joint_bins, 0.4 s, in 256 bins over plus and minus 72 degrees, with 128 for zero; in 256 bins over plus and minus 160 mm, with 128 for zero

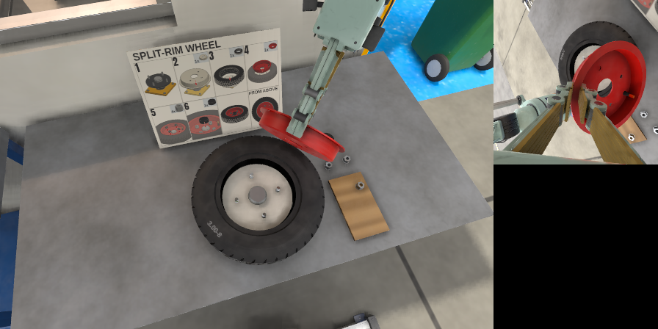R joints 34 35 79 17 98 -63, 653 -298 1114, -27 53 -80, 36 -71 -60, 12. Torso joints 6. Base. Camera 450 -39 1575, 35 -23 -91, -52 -85 1

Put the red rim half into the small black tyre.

117 125 133 122 129 119 0 128 128 128 128
